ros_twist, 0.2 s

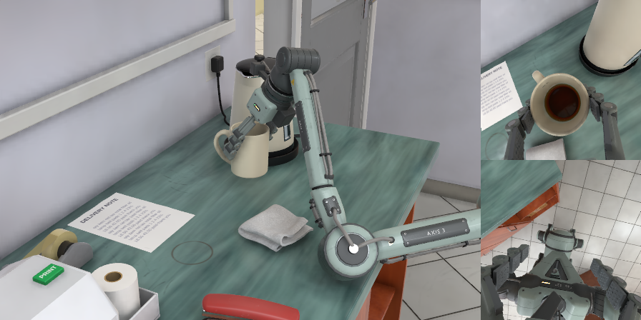R 333 26 259, 0 0 -100, 0 -100 0, 116. L 471 613 109, 49 23 -84, 42 -91 0, 77. Camera -591 962 614, 86 -27 -43, -30 -95 -1

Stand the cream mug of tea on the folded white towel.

right_twist: {linear: {x: 0.000, y: 0.000, z: 0.048}, angular: {x: 0.00, y: 0.00, z: 0.00}}
right_gripper: {position: 0.116}
left_twist: {linear: {x: 0.002, y: 0.000, z: 0.048}, angular: {x: 0.00, y: 0.00, z: 0.00}}
left_gripper: {position: 0.061}
